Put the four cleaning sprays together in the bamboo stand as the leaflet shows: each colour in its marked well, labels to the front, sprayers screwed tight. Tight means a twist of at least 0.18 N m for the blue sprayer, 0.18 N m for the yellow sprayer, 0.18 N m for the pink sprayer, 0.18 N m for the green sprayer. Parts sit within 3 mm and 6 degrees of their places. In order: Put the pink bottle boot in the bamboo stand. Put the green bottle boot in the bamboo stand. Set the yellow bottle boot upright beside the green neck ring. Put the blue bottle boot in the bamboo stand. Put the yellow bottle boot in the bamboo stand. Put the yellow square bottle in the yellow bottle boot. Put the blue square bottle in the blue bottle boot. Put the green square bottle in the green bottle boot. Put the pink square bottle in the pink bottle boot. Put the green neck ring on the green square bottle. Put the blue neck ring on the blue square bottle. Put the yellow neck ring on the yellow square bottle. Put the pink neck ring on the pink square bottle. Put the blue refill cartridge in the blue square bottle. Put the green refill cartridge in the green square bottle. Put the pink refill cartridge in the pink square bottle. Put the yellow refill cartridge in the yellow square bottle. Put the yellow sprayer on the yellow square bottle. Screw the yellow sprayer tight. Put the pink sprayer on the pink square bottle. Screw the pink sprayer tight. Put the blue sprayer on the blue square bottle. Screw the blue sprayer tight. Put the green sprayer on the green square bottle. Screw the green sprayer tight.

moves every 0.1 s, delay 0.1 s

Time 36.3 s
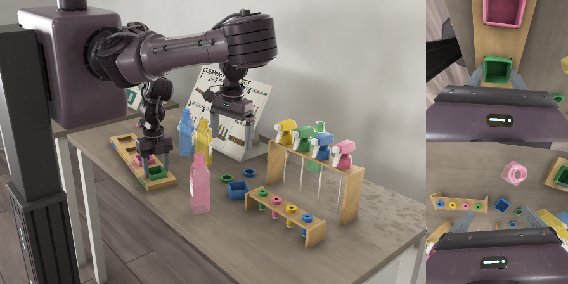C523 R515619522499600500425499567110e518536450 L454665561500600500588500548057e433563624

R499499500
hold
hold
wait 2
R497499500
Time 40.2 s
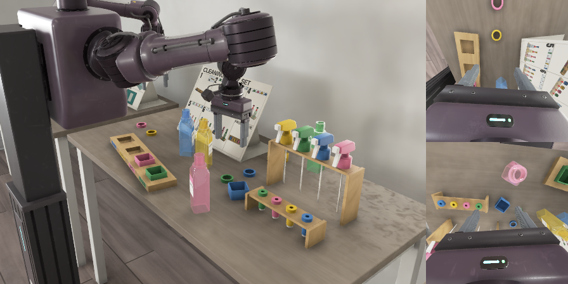C523 R514619522500600500425500567080e519535451 L443617655500600500588500548080e372532642

hold
hold
hold
hold
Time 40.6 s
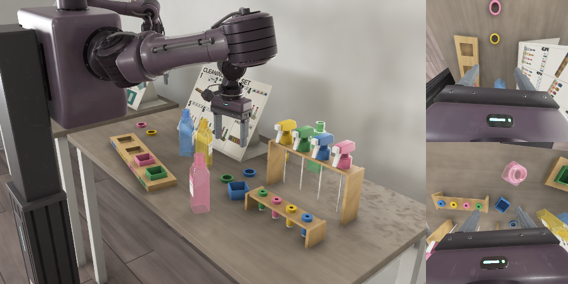C523 R514619522500600500425500566080e519535451 L443616657500600500588500548080e372532642

hold
R500500498
hold
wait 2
B501501500
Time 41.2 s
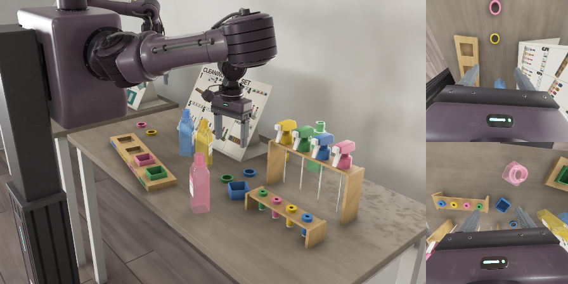C523 R514619522500600500425500566080e519536450 L443616657500600500588500548080e372532642

B507505500
B516513500
B526522500
L500503504 B535530500
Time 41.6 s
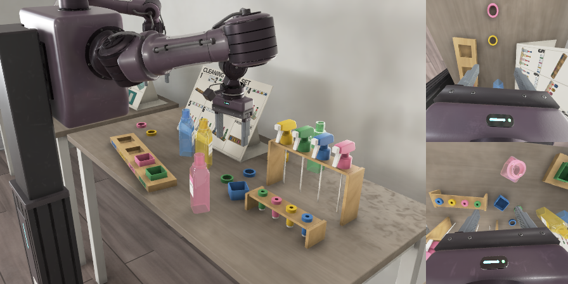C523 R516619529500600500425500567080e521536459 L445615664500600501588500547080e375532650

R499499505 B540535501
B542536501
B542535500
B539532500
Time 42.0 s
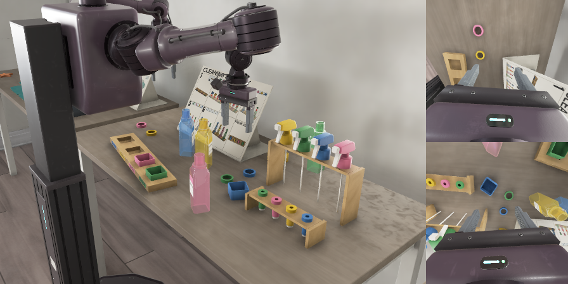C523 R521619555500600499425501566080e525536483 L450616690500600500588500548080e379532674

B532527500
B523520500
B513511500
hold
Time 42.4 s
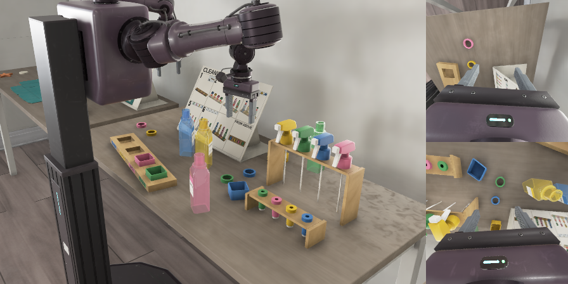C523 R524619569500600499425501566080e528536496 L452616704500600500588500548080e381532688

hold
hold
hold
hold
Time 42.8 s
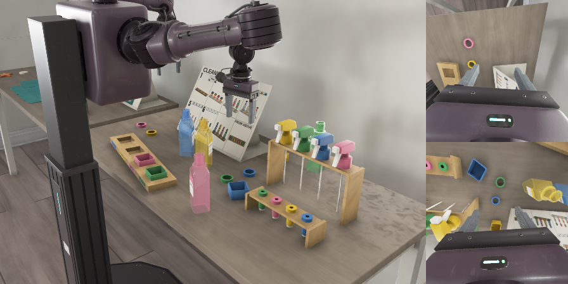C523 R523619567500600500425500566080e528536496 L452615702500600501588499548080e381532688

hold
hold
hold
hold
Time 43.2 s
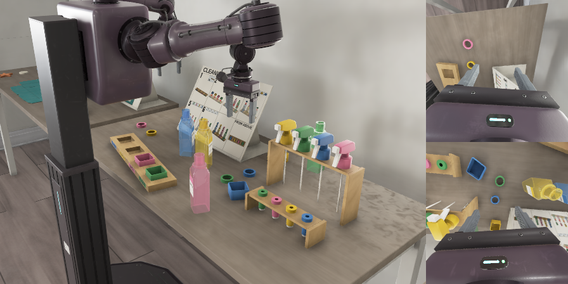C523 R524619568500600500425500566080e528536497 L452616703500600500588500548080e381532688

hold
R509509507500491500500e504494512
R519520515500481500500e507491522
R526527520500475500500
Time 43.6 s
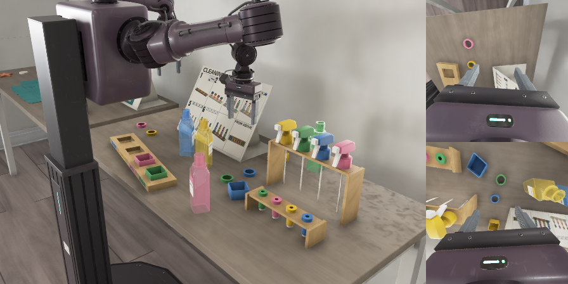C523 R526622570500600500419500559080e529535499 L452616703500600500588500548080e382532688

R530531523500470500500
R531533524501468500500
R531533524501468500500
R531532524501468499500e509514537
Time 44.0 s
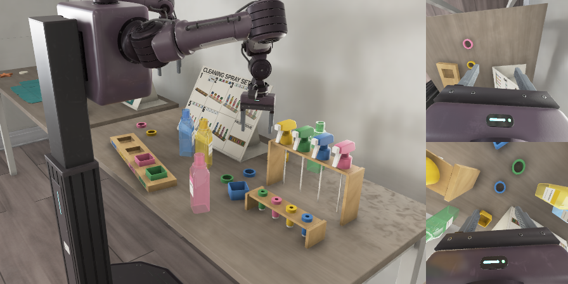C523 R542638583499600499401499511080e534536516 L452616703500600500588500548080e381532688

R531532525501468499500e507517539
R531533525501468499500e505522539
R530532524501469499500e502523540
R525526520501474500500e500520534
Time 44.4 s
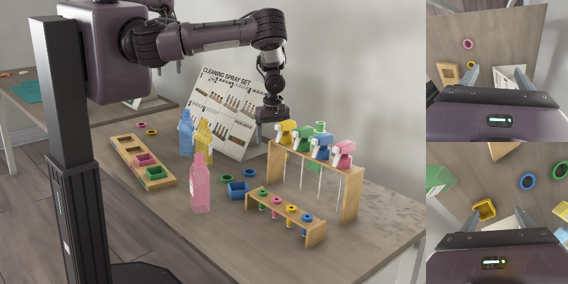C523 R554651593500600500405500468080e536542529 L452616703500600500588500548080e381532688

R519519514501481500500e499521524
R511512508501488499500e499515515
R505506503500494499500
hold
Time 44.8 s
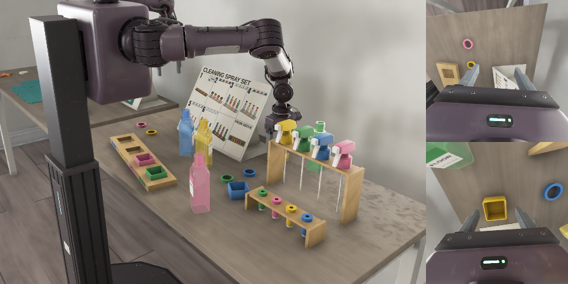C523 R562659599500600500417500444080e536550540 L452616703500600500588500548080e381532688

hold
hold
hold
R500506500500499500500
R501513500
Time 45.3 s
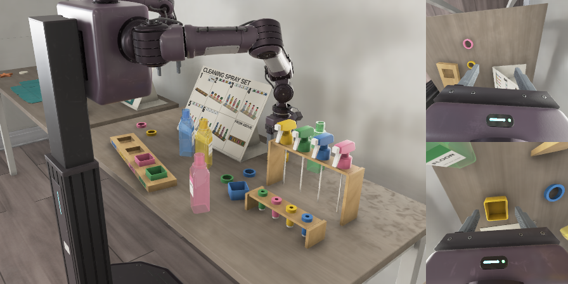C523 R562659599500600500417500444080e536550540 L452616703500600500588500548080e381532688

R500515499
R500513499
R499510499
R499505499
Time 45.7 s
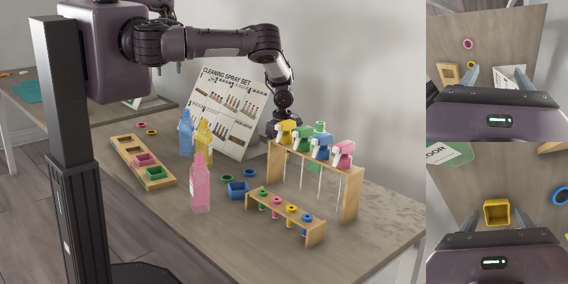C523 R562666599500600500418500443080e535555543 L452616703500600500588500548080e381532688

R499502499
hold
hold
hold
